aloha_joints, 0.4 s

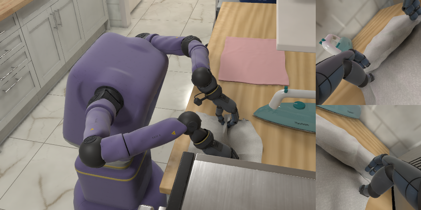R joints -33 109 64 106 82 -66 38, 606 -397 915, 2 0 -100, 100 -3 2, 40, tips 16 13 105, 26 68 106, 7 68 106. L joints 126 -21 -90 56 71 -83 73, 598 -184 916, 1 1 -100, -100 9 -1, 6, tips 16 -30 105, 26 -51 106, 7 -51 106. Torso joints 129. Camera 656 -1144 1730, -25 76 -61, 96 27 -6
[2.204, -0.368, -1.567, 0.974, 1.241, -1.451, 1.279, 0.07, 0.016, -0.030, 0.105, 0.026, -0.051, 0.106, 0.007, -0.051, 0.106, -0.576, 1.905, 1.124, 1.843, 1.437, -1.160, 0.658, 0.48, 0.016, 0.013, 0.105, 0.026, 0.068, 0.106, 0.007, 0.068, 0.106, 0.129]

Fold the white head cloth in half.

[2.199, -0.367, -1.569, 0.974, 1.238, -1.448, 1.279, 0.25, 0.017, -0.022, 0.106, 0.026, -0.058, 0.107, 0.007, -0.058, 0.107, -0.580, 1.900, 1.120, 1.850, 1.429, -1.155, 0.662, 0.64, 0.017, 0.004, 0.105, 0.026, 0.072, 0.106, 0.007, 0.072, 0.106, 0.129]
